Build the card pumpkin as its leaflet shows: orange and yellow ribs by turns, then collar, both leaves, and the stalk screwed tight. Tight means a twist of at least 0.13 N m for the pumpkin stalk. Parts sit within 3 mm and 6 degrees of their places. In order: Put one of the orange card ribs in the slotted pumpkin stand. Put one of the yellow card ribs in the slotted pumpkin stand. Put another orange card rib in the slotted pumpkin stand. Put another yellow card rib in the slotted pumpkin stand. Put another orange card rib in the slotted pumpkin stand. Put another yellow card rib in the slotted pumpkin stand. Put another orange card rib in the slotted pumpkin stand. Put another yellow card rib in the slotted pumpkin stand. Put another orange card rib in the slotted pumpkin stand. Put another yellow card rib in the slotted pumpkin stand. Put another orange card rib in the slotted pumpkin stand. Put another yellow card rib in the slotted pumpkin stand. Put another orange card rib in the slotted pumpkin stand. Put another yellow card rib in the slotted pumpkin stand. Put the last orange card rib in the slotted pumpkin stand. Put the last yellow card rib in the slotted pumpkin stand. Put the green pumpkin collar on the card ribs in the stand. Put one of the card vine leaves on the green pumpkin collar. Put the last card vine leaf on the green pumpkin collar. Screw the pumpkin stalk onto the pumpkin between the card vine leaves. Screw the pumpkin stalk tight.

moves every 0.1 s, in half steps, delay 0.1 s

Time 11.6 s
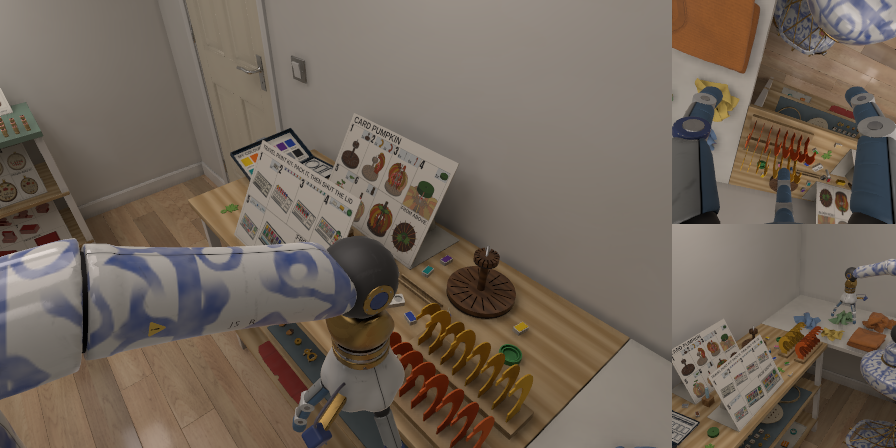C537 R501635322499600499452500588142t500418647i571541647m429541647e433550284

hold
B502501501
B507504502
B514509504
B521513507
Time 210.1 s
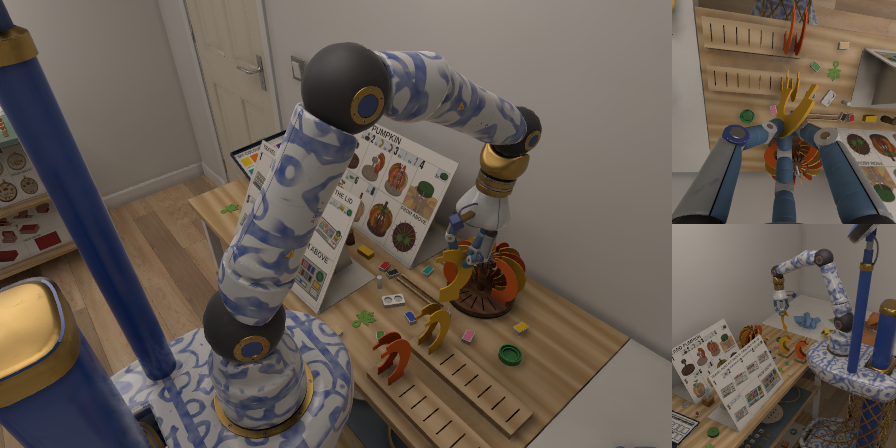C537 R551641403479598496481500598000t500492646i504504645m494504645e500546367

R502498511500536500500
R502498511500536500500
R503498512501536498500
R503496512501536498500
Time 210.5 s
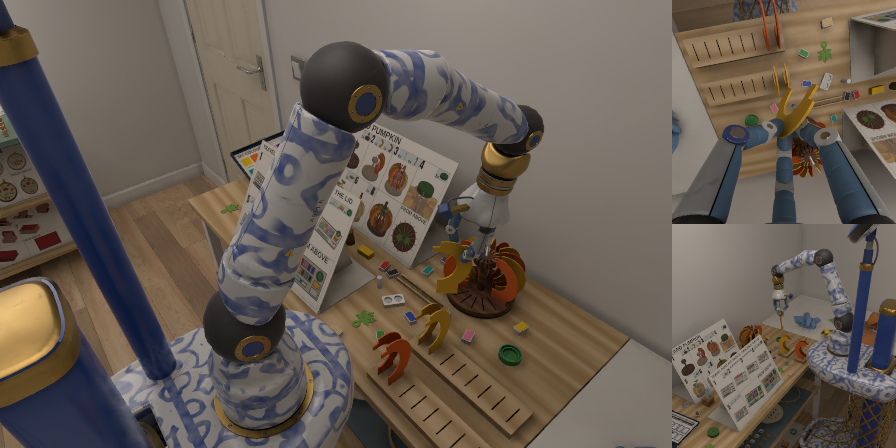C537 R552640406478598502509500600000t500492646i504504645m494504645e500546368

R501496513500536500500
R501498513500536500500
R501498513501536498500
R501498513501536498500
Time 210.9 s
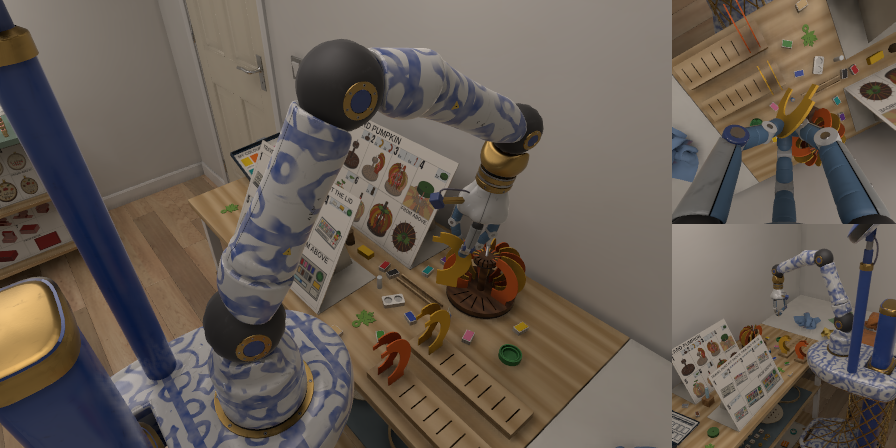C537 R552640409480598508536500593000t500492646i504504645m494504645e499545368

R502498511500536500500
R502498511500536500500
R501498513500536500500
R501498513500536500500
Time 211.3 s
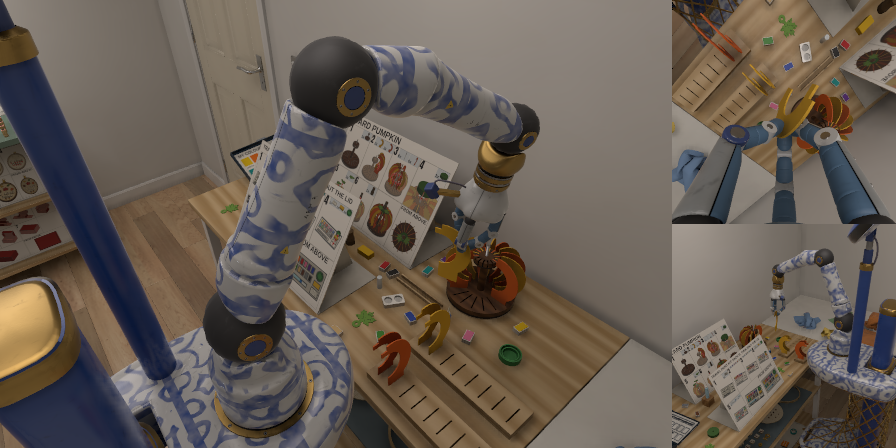C537 R552639411484598513560500580000t500492646i504504645m494504645e497544369

R502498514500536500500
R502498514500536500500
R502498514501534498500
R502498511501534498500
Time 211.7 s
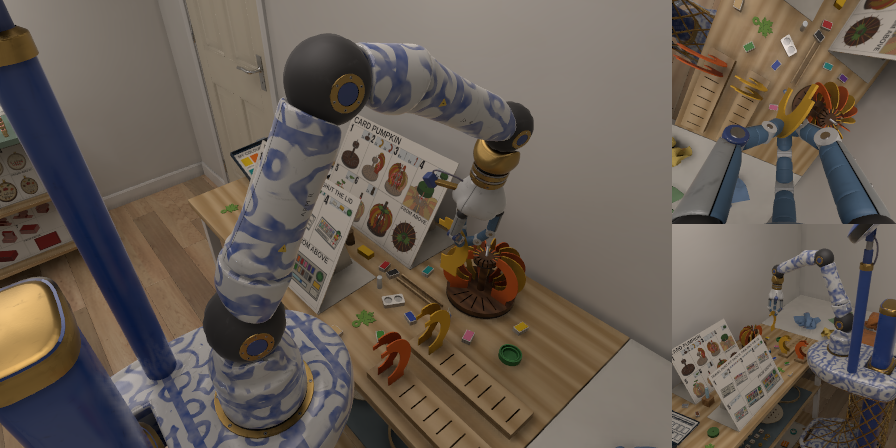C537 R553639415488598517580500560000t500492646i504504645m494504645e495544369

R502498511500536500500
R502498514500536500500
R501498516500536500500
R501498513500536500500
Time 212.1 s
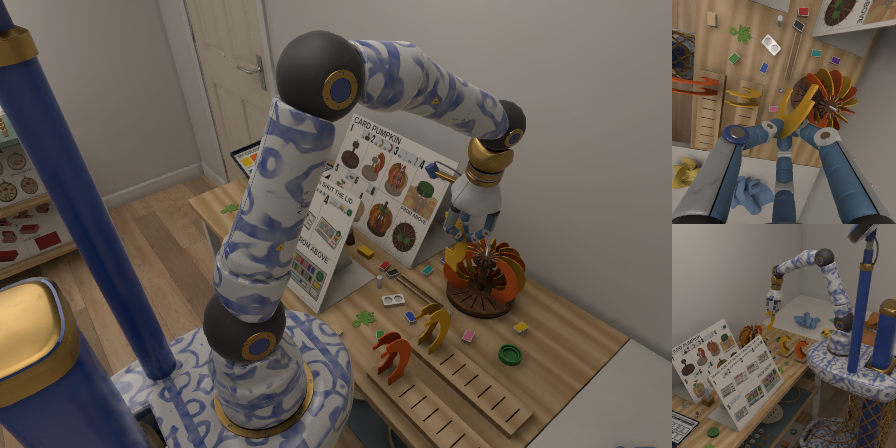C537 R553639418493598519593500536000t500492646i504504645m494504645e493543370

R501498513500536500500
R501498513500536500500
R502498514498536499500
R503498512498536499500
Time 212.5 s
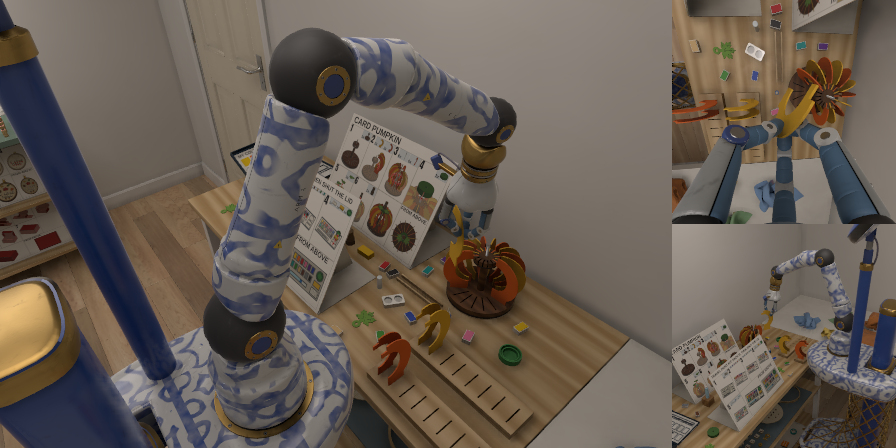C537 R554638421498598520600500509000t500492646i504504645m494504645e491543371

R502498514500536500500
R502498514501536498500
R501498513500536500500
R499498512500534500500
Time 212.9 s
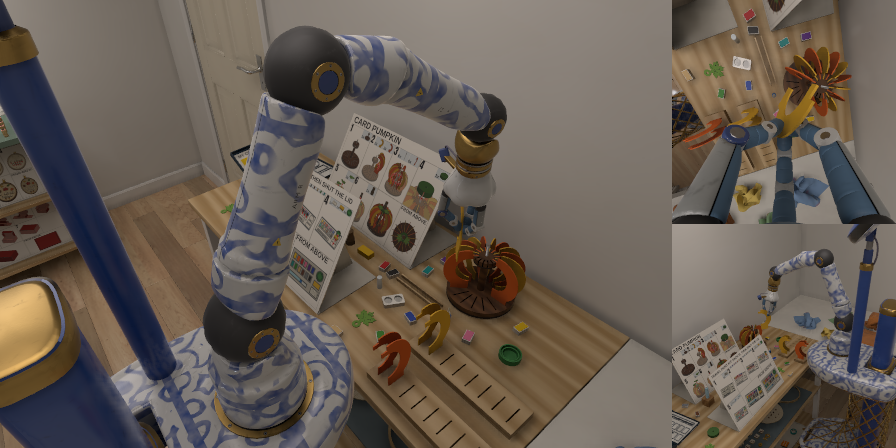C537 R554638424504598520598499481000t500492646i504504645m494504645e490543373

R501498513500534500500
R501498513500536500500
R502498514500536500500
R502498514498536499500
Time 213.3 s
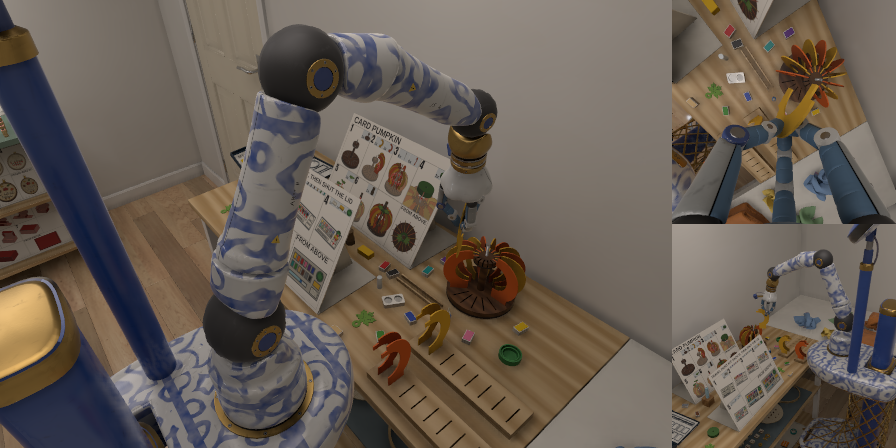C537 R555638427509598518589500455000t500492646i504504645m494504645e488543375

R501498513498536499500
R501498513500536500500
R501500513500536500500
R502502514500536500500
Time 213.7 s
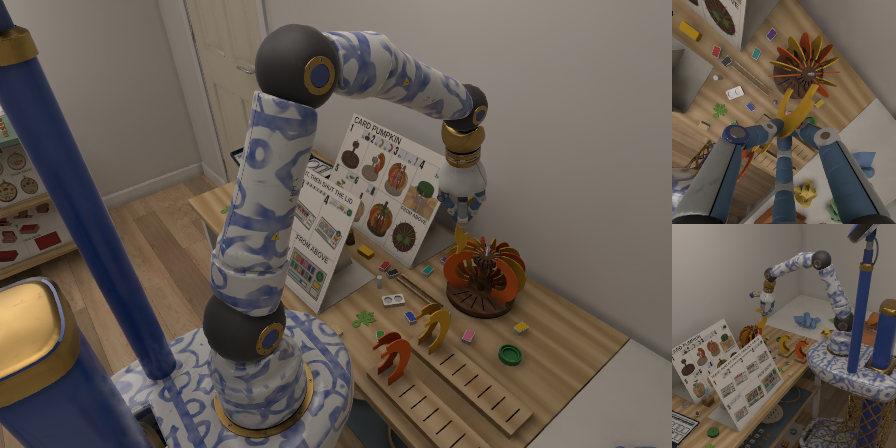C537 R555637430513598514573499432000t500492646i504504645m494504645e487543378

R502502514500536500500
R503504512500536500500
R502506514500536500500
R501508516500536500500
